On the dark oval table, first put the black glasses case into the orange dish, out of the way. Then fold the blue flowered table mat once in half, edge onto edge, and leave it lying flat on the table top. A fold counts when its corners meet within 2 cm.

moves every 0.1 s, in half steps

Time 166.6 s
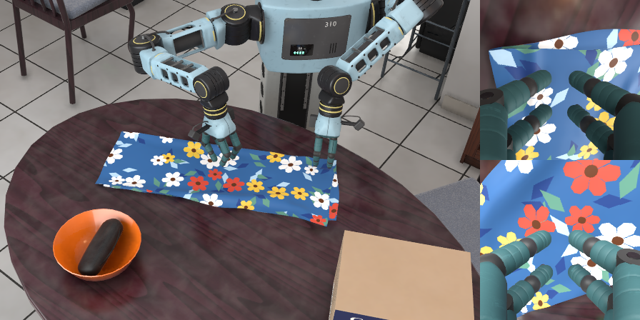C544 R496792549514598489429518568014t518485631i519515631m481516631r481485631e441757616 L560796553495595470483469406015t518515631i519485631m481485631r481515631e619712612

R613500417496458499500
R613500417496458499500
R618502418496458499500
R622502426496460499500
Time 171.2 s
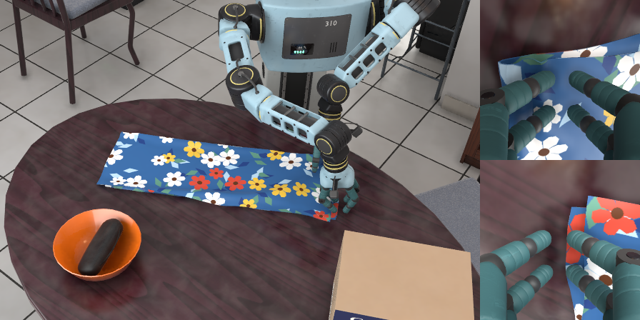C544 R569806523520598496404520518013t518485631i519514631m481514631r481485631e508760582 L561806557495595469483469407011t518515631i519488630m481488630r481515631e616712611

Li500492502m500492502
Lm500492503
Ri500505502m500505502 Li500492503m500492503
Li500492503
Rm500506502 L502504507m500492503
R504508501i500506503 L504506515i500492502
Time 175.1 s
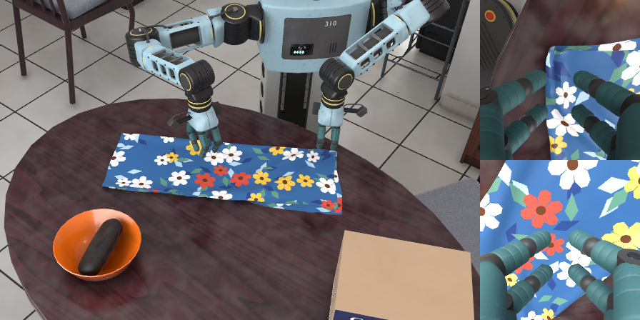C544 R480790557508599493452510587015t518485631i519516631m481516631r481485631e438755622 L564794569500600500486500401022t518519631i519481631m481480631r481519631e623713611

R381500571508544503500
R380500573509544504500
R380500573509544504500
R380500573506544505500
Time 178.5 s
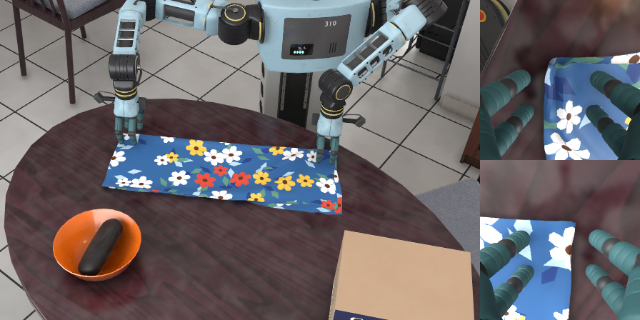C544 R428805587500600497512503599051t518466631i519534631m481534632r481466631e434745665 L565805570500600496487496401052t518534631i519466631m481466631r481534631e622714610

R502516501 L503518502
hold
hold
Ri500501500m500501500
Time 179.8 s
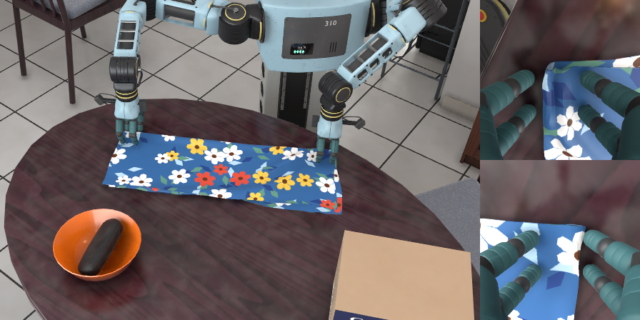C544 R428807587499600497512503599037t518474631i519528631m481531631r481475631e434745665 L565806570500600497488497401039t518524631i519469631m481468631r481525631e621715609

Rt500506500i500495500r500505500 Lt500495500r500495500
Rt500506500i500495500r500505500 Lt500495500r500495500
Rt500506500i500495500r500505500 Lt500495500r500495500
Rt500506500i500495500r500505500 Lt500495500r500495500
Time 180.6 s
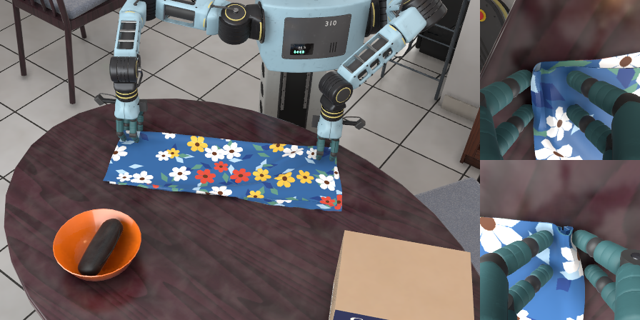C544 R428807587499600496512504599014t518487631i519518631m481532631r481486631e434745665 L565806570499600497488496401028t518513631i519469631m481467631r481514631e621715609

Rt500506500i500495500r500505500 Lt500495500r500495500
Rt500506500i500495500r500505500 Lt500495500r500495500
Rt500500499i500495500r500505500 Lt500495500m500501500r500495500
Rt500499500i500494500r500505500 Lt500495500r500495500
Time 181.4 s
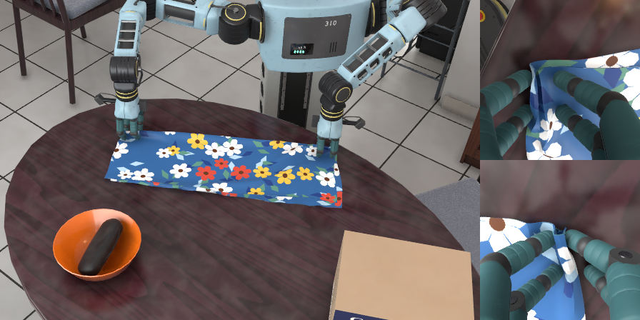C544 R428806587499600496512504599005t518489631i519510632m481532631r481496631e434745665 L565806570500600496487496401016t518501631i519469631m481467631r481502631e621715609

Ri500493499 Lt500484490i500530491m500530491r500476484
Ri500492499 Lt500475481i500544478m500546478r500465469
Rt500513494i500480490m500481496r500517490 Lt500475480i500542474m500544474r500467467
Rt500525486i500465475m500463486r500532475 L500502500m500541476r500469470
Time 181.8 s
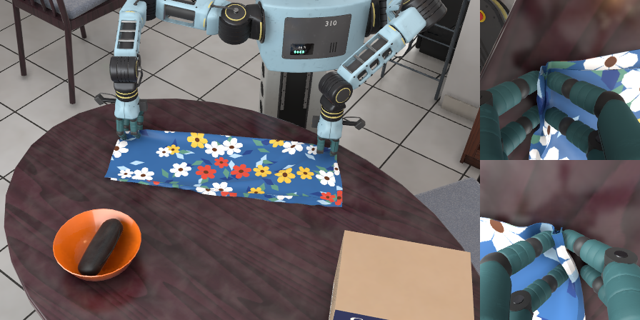C544 R428806587499600496512504599002t518490631i519508632m481528631r481502630e434745665 L565807570500600496487496401000t518496628i519479629m481478629r481493626e621715609

Rt500532478i500456460m500454474r500538462 Lt500476481
Ri500457461m500460476r500533466
hold
Rt501531479i500457462
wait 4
R499488494498508499500e498508499 L500484493497498500500
R497468488496514499500 L499466484
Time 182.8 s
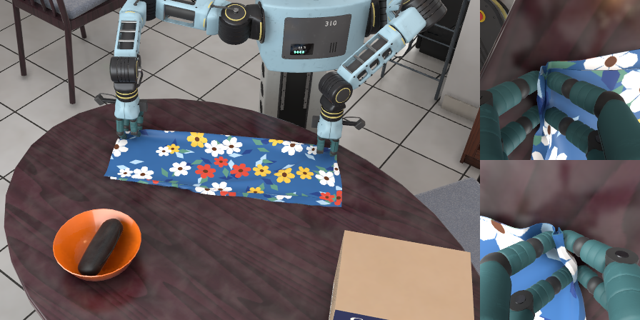C544 R428806587499600496513504599000t518491630i519507631m481522629r481507627e434745665 L565807570500600496488496401000t518496628i519479629m481478629r481493626e621715609

R494446481494522498500 L498444476494496501500
R495428476491528498500 L499432472492496501500
R494420471491530498500 L497424463490496503500m500541475
R492418464490530500500 L495422456489498502500
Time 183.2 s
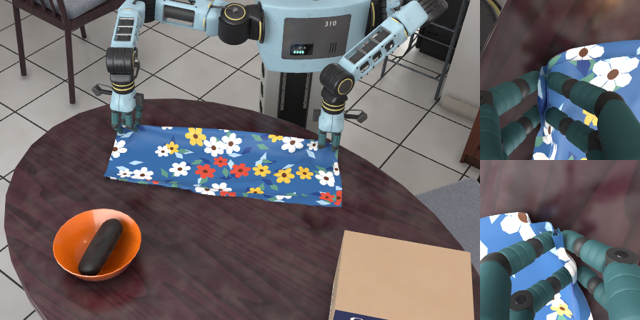C544 R427797583499600492527508596000t518491630i519507631m481522629r481507627e434746663 L564797565499600492490492401000t518496628i519479629m481478629r481493626e622712611

R489416455488526499500 L493416445486498502500
R487416446486520499500 L490414436480500503500
R488414439483516500500 L489412427478502503500
R489412435482514501500 L486410421478502503500
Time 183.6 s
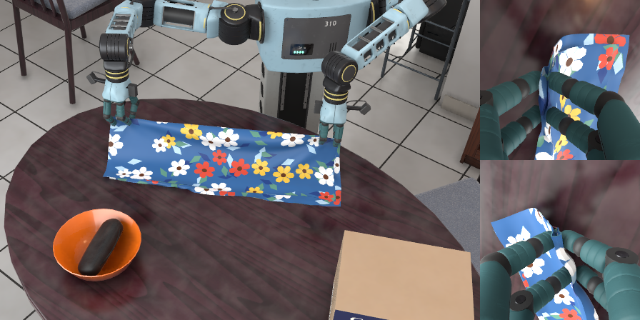C544 R425783574499599485539514591000t518491630i519507631m481522629r481507627e433747656 L563783555498599483490483402000t518496628i519479629m481478629r481493626e621711613

R486410431482514501500 L484408417476502505500
R488410429482514501500 L484408414475502504500
R486412428480514500500 L484410414475502504500
R488414429480514500500 L486412415475502504500i500540475
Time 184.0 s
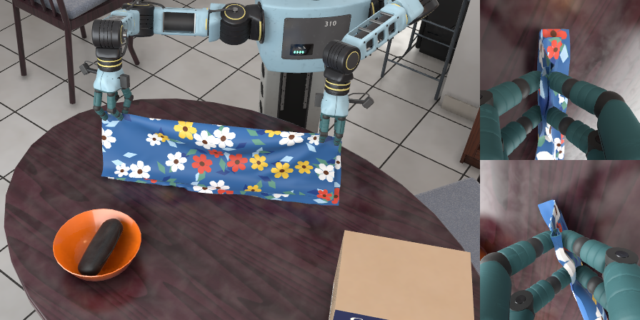C544 R422768562497597476546523586000t518491630i519507631m481522629r481507627e433749643 L560768540496596471489471405000t518496628i519479629m481478629r481493626e615712612

R488420429482514501500 L486418415475502504500
R489428430483514500500 L487426416474502505500
R490442433486512502500 L488440425471502506500
R491454438488508503500e529492427 L490454433466502505500
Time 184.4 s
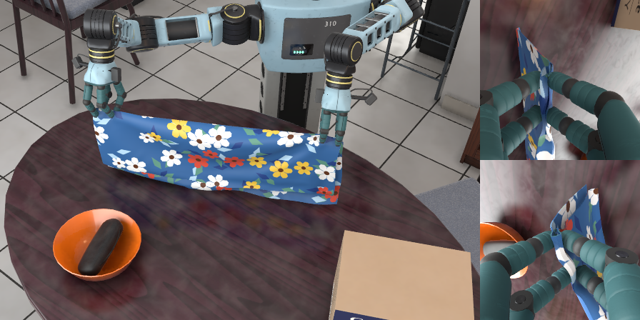C544 R420756550496594467552530580000t518491630i519507631m481522629r481506627e436750627 L557755526493591459489458410000t518496628i519480629m481478629r481493626e607716610

R491464444489504505500e527486440 L489466440466500505500
R492470447489502505500 L490472443464500506500
R490476446489502505500 L489478445465502507500
R492482447 L490482446465502507500
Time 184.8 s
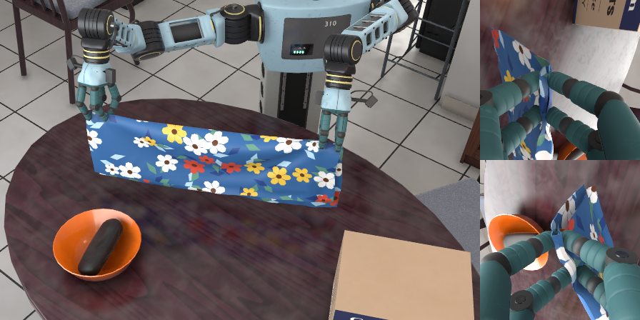C544 R418751540494592462553535577000t518491630i519507631m481522629r481506627e441748618 L555750515490581443490442419000t518496628i519480629m481478629r481493626e604718609

R493484452492502504500 L493486452469502505500
R494486461492502504500 L494488461475502504500
L498492476483500503500
L498496489490500503500
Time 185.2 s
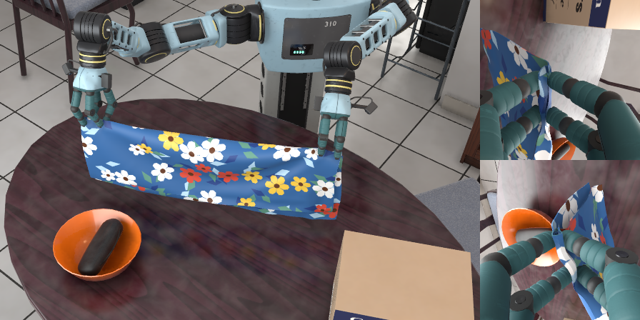C544 R417749533493591459554538575000t518491630i519507631m481522629r481506627e445745612 L554748507488572432491431428000t518496628i519480629m481478629r481493626e603719608

R500496497
hold
hold
hold
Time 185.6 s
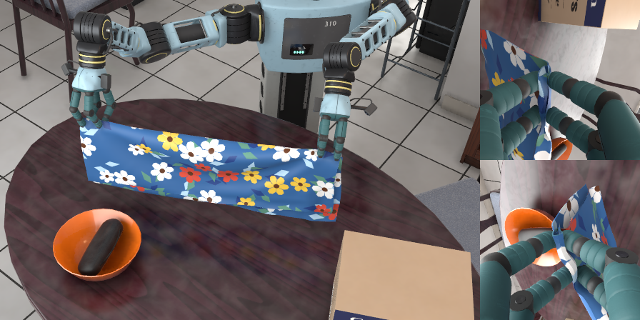C544 R417749533492591459554539575000t518491630i519507631m481522629r481506627e445745612 L554748507487571431492430429000t518496628i519480629m481478629r481493626e603720608

R502498504
hold
L504498505
hold
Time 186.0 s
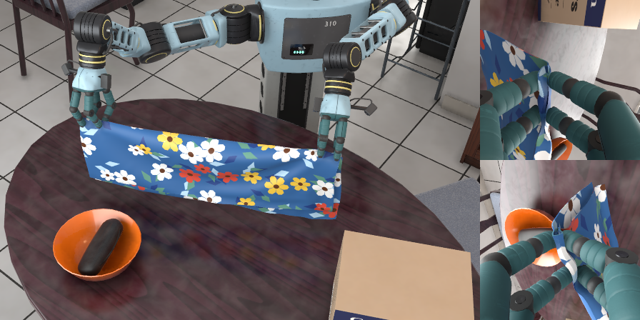C544 R417749533492591459554539575000t518491630i519507631m481522629r481506627e445745612 L554748507487571431492430429000t518496628i519480629m481478629r481493626e603719608

hold
hold
hold
hold
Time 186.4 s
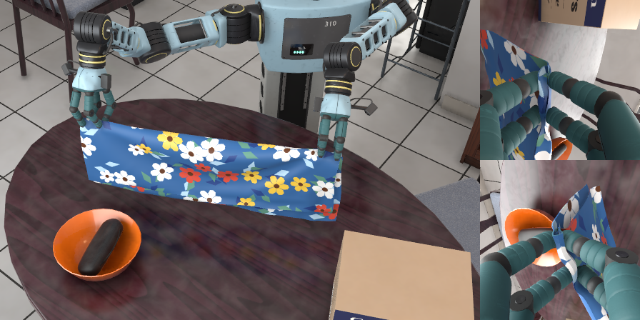C544 R417749533492591459554539575000t518491630i519507631m481522629r481506627e445745612 L554748507487571431492430429000t518496628i519480629m481478629r481493626e604719608

hold
hold
hold
hold
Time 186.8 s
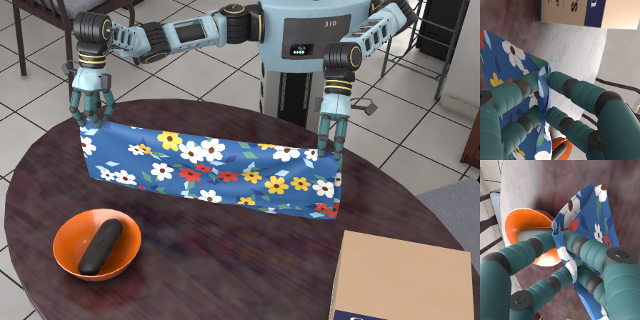C544 R417749533492591459554539575000t518491630i519507631m481522629r481506627e445745612 L554748507487571431492430429000t518496628i519480629m481478629r481493626e604719608

hold
hold
hold
hold
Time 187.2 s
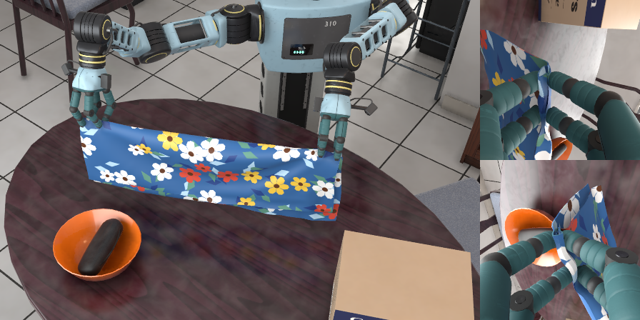C544 R417749533492591459554539575000t518491630i519507631m481522629r481506627e445745612 L554748507487571431492430429000t518496628i519480629m481478629r481493626e604719608

hold
hold
hold
hold
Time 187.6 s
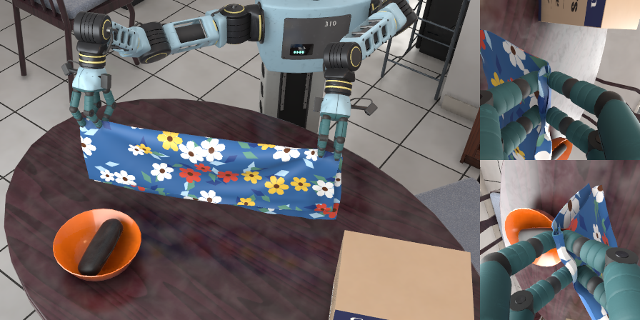C544 R417749533492591459554539575000t518491630i519507631m481522629r481506627e445745612 L554748507487571431492430429000t518496628i519480629m481478629r481493626e604719608

hold
hold
R504516505 L502516504503500500500
R502532507 L502532507507500498500
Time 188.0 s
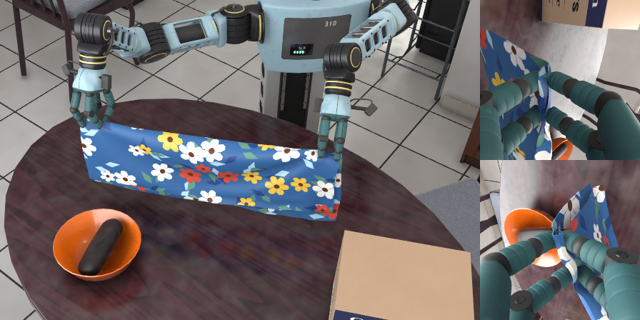C544 R417750533492591459554539575000t518491630i519507631m481522629r481506627e444746612 L554749507487572431492430429000t518496628i519480629m481478629r481493626e604719608

R502540511 L503540510510500497500
R502536514 L503538512511500498500
R504526518 L505530516511500498500
R506518522 L507522520514500498500
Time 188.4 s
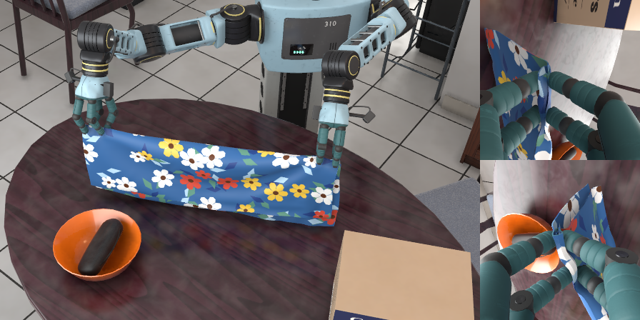C544 R417756535492591459554539575000t518491630i519507631m481522629r481506627e441750617 L554755508488576436491435425000t518496628i519480629m481478629r481493626e604721607

R506514522 L506516522514500498500
R505514524 L506512522514500498500
R505512524 L506512522512500497500
R507512525 L505514524512500497500
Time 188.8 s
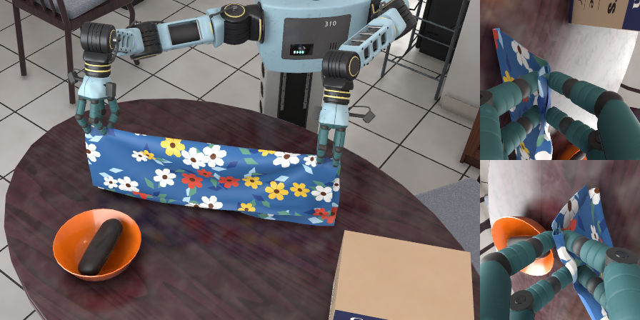C544 R417759537492591458554539575000t518491630i519507631m481522629r481506627e438751622 L554757511489580441490441420000t518496628i519480629m481478629r481493626e604722607

R507512525 L507514525512500497500
R507512525 L507514525514500498500
R507512525 L506512522514500498500
R506510522 L506512522513500499500
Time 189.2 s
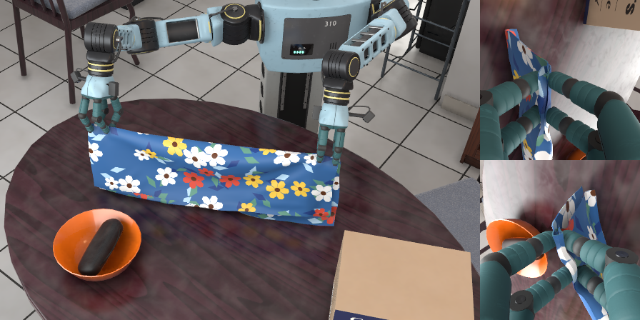C544 R419761542492591458554539575000t518491630i519507631m481522629r481506627e436751628 L555760515491585448489448416000t518496628i519480629m481478629r481493626e604722607

R505506516 L505508516508500499500
hold
R502500507
hold
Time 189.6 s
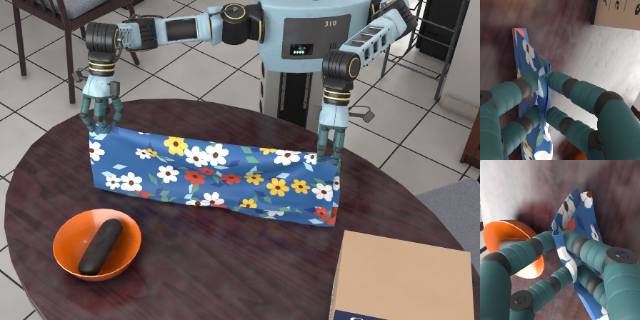C544 R419762543492591459554539575000t518491630i519507631m481522629r481506627e435751631 L555761516491587451489450414000t518496628i519480629m481478629r481493626e604722607

hold
hold
hold
hold
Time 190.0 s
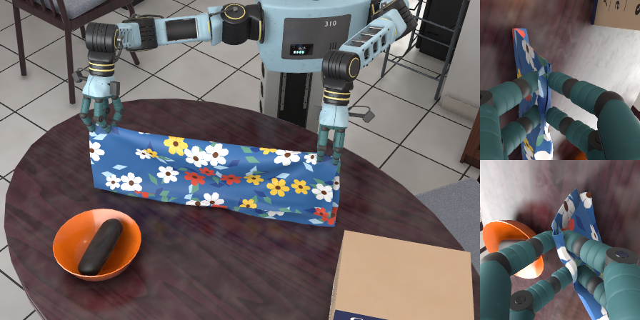C544 R419762543492591459554539575000t518491630i519507631m481522629r481506627e435751631 L555761516491587451489450414000t518496628i519480629m481478629r481493626e604722607

R503496502
L504498505
hold
hold
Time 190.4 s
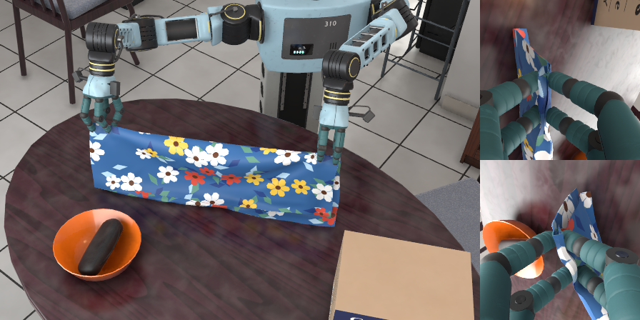C544 R419762543492591459554539575000t518491630i519507631m481522629r481506627e435751631 L556761517491587451489450414000t518496628i519480629m481478629r481493626e604722607

hold
hold
R500496497503500500500 L502500501
R499496494508500499500 L501498498497500500500
R499496492512500497500 L501498496496500502500
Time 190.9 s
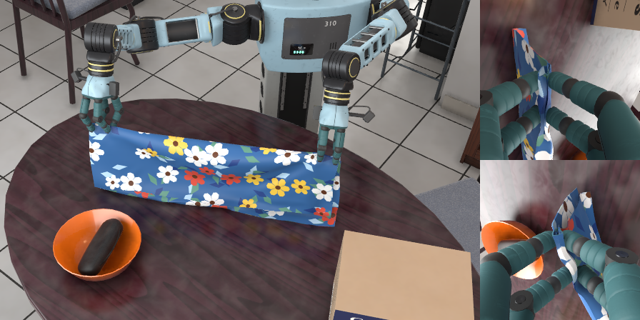C544 R419762542493592461554536576000t518491630i519507631m481522629r481507627e436751629 L555761516491586450489450414000t518496628i519480629m481478629r481493626e604722607

R500496490514500498500 L500498493494500501500
R502496491514500498500 L500498493
R502496491516500499500 L499496494494500501500
R500498493516500499500 L501496496
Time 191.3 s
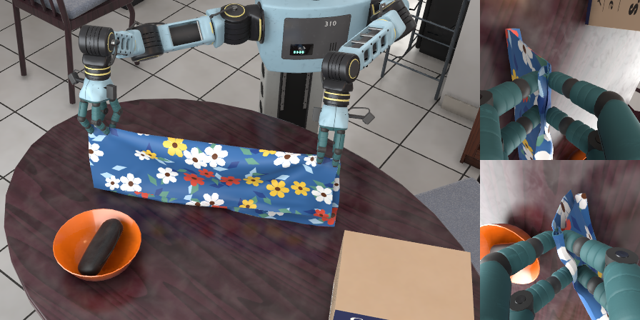C544 R418762541495595469554529579000t518491630i519507631m481522629r481507627e439751620 L555761514491585448489447416000t518496628i519480629m481478629r481493626e604723606

R500498493516500499500 L501496496494500501500
R499498492514502498500 L501498496494500501500
R500496490514502498500 L501498496
R500496490514500498500 L501496496496500502500
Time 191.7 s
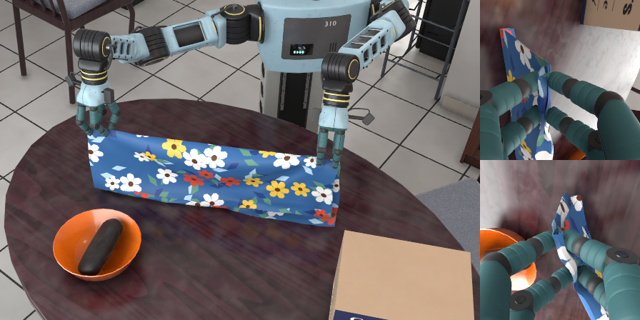C544 R418762539497597477555521581000t518491630i519507631m481522629r481507627e444749613 L555761513491584446489445417000t518496628i519480629m481478629r481493626e603723606

R502496491516500499500 L502496494496500502500
R502496491513500499500 L502496494494500501500
R502496494513500499500 L501498496494500501500
hold
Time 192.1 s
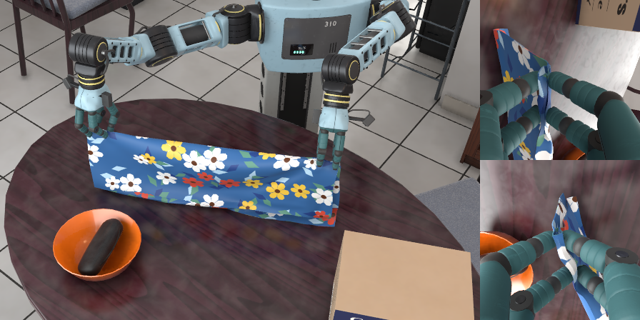C544 R418762537498599485555513583000t518491630i519507631m481522629r481507627e449744606 L555760512490582444490443418000t518496628i519480629m481478629r481493626e603723606

hold
hold
hold
hold
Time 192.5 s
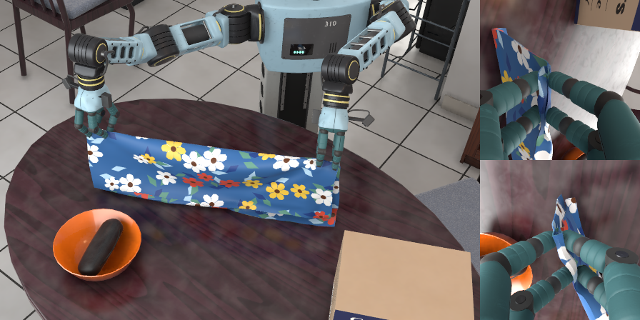C544 R418761537498599486555513583000t518491630i519507631m481522629r481507627e451743605 L555760511490582443490443419000t518496628i519480629m481478629r481493626e603723606

hold
hold
hold
hold
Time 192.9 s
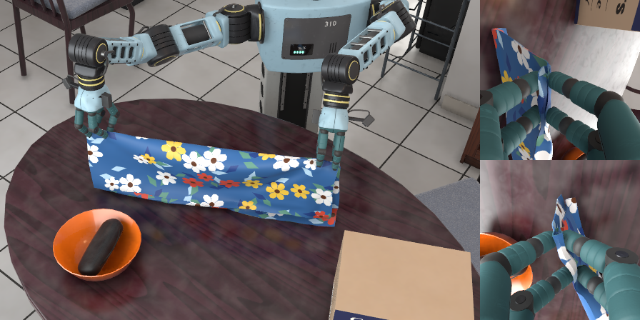C544 R418761537498599486555513583000t518491630i519507631m481522629r481507627e451743605 L555760511490582443490443419000t518496628i519480629m481478629r481493626e603723606

hold
hold
R506494519500504500500 L502496507503504500500
R508488536500506500500e469510539 L503496510503506500500
R511486553500508500500e453508560 L502494514506508499500
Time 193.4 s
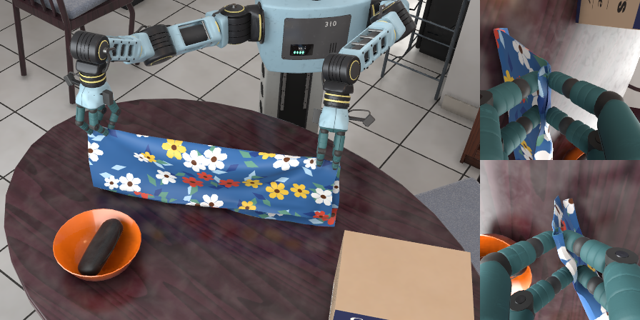C544 R418760540497599486556513582000t518491630i519507631m481522629r481507627e448744607 L555760512489583445488444418000t518496628i519480629m481478629r481493626e603723606

R514486562500510500500e450500568 L503494517506510499500
R516488566501510498500e456498570 L504494518506510499500
R517488565501510498500e464496570 L505496516506510499500
R517488562502508497500e472494559 L505494514506510499500
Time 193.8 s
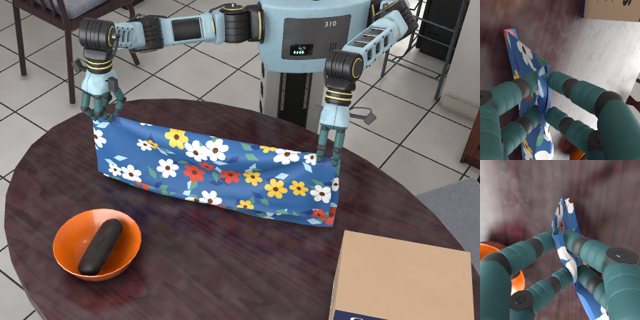C544 R420758550495599486561514578000t518491630i519507631m481522629r481507627e441744619 L555759514487585448483447417000t518496628i519480629m481478629r481493626e605723606

R513490554502508497500e479490549 L502494511
R507498525505504496500e495486521 L502496501497504500500
R500504493506502495500 L499496492493500502500
R495508466508498496500 L500498483488498503500
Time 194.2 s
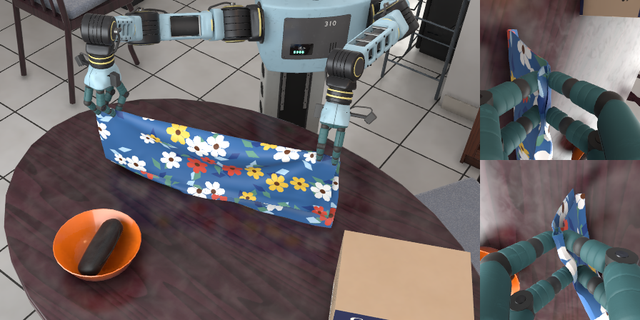C544 R421758553497599489563511577000t518491630i519507631m481522629r481507627e439742624 L554759514485584448481446418000t518496628i519480629m481478629r481493626e605723606

R492508457510496497500 L499498477488498503500
R492508457 L498498479488496503500
R494506464506498499500 L499498482488496503500
R498504476503498500500 L500498490490498503500
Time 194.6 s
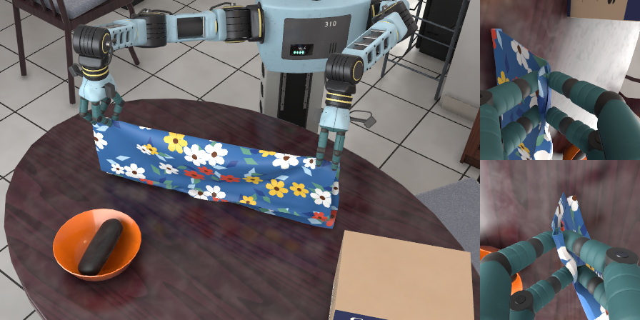C544 R419760546499600493561506579000t518491630i519507631m481522629r481507627e444737616 L554759510485580442484440422000t518496628i519480629m481478629r481493626e604724606

hold
hold
hold
R500498503
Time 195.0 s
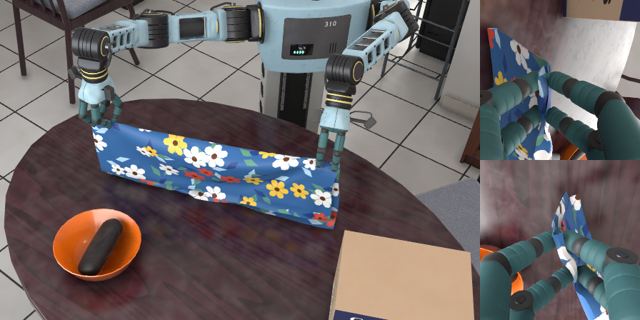C544 R419760544499600493561506579000t518491630i519507631m481522629r481507627e446736613 L554758509484579440484439423000t518496628i519480629m481478629r481493626e605723606

hold
hold
hold
hold
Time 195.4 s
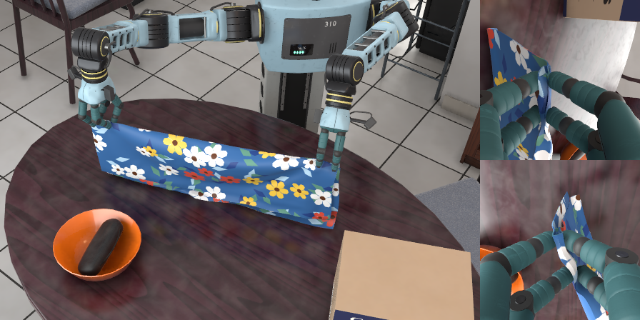C544 R419760544499600493561506579000t518491630i519507631m481522629r481507627e446736613 L554758509484579441484439423000t518496628i519480629m481478629r481493626e605723606

hold
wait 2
R500486493494498501500 L502492504497498500500
R497474483488496503500 L504484505497494500500
R496462475482494504500 L504476505494492501500
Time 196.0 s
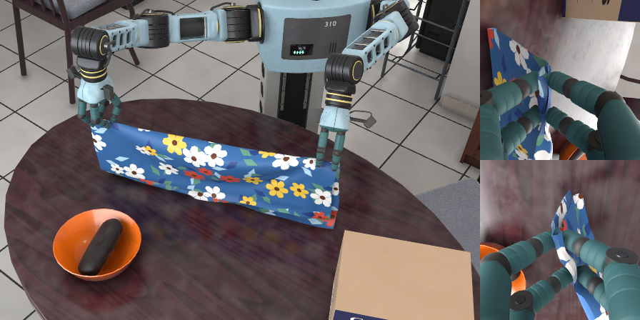C544 R419759544498600492560507579000t518491630i519507631m481522629r481507627e446736613 L554758509485579440485438423000t518496628i519480629m481478629r481493626e605723606

R497458470479492505500 L504474505494492501500
R496458468478492506500 L504472505494492501500
R497458470479492505500 L504474505494492501500
R496464475482494504500 L504476505
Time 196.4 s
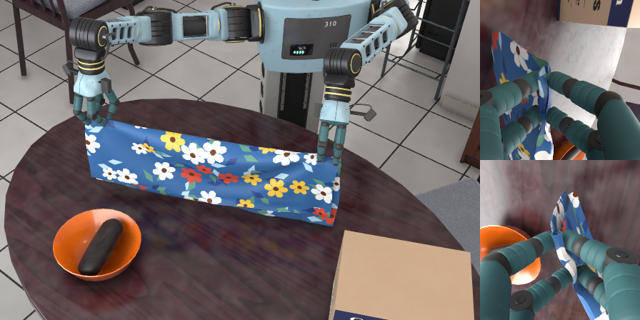C544 R418752537497598479556519581000t518491630i519507631m481522629r481507627e449733611 L554754509488577437489436424000t518496628i519480629m481478629r481493626e604721607

R497472480486494505500 L504482505496496502500
R500482490 L504488505
L504494505497498500500
R502494501497500500500 L502496504
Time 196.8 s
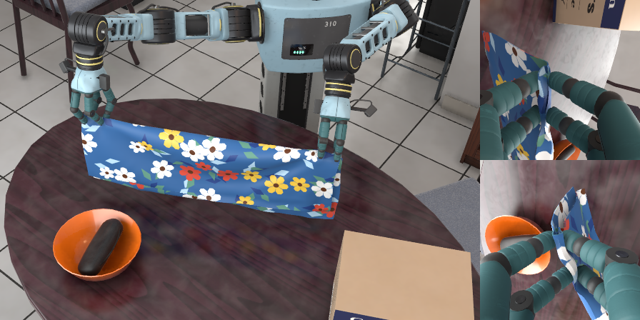C544 R417748534495596474554524581000t518491630i519507631m481522629r481507627e451731610 L554751510488576435491435425000t518496628i519480629m481478629r481493626e605720608

R503496502497500500500
L502498504500500500500
hold
R502498504
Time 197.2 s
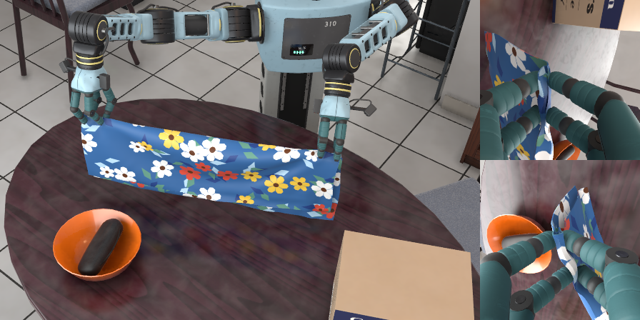C544 R417748534495596473554525581000t518491630i519507631m481522629r481507627e450731610 L554751510489575435491434425000t518496628i519480629m481478629r481493626e604719608

hold
hold
hold
hold
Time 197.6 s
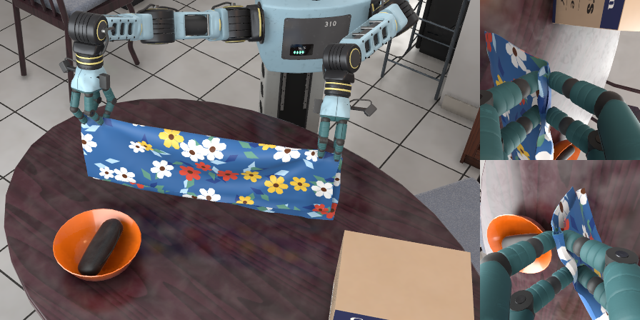C544 R417748534495596473554525581000t518491630i519507631m481522629r481507627e450731610 L554751510489575435491434425000t518496628i519480629m481478629r481493626e604719608

hold
hold
hold
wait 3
R504506508503500500500 L504506508503500500500
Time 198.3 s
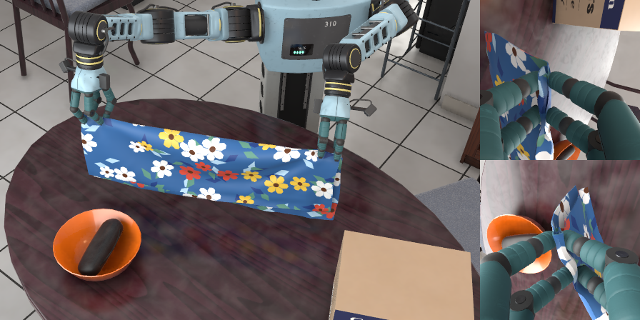C544 R417748534495596473554525581000t518491630i519507631m481522629r481507627e450731610 L554751510489575435491434425000t518496628i519480629m481478629r481493626e604719608

R504516515508500499500 L503512512508500499500
R506522522511502498500 L504516518511500498500
R505522526512502497500 L505516521514500498500
R509520532511502498500 L507516528515500496500
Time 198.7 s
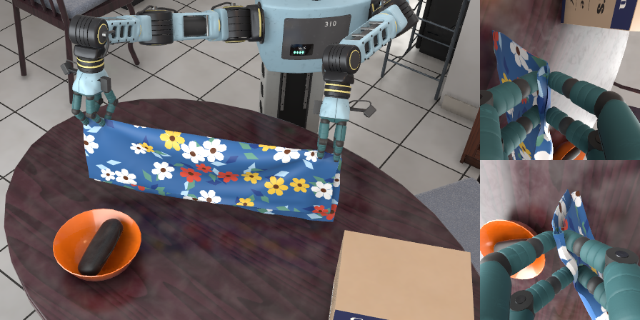C544 R418751536496597477554521581000t518491630i519507631m481522629r481507627e449733611 L554753511489578439491438422000t518496628i519480629m481478629r481493626e604720608

R509516539511500498500 L509514532517502497500
R509514542510500497500 L508514536517502497500
R510512544510500497500 L510512537518502496500
R510512544510502497500 L510512537518502496500
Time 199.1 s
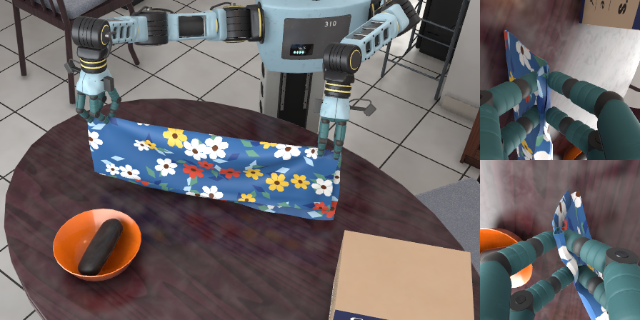C544 R419754543497599483555516582000t518491630i519507631m481522629r481507627e445736615 L555756517490584447489446416000t518496628i519480629m481478629r481493626e606719608

R510512544510502497500 L510512537518500496500
R511512543508502499500 L508512536517500497500
R509510539508500499500 L508510533517500497500
R506506529 L507506525
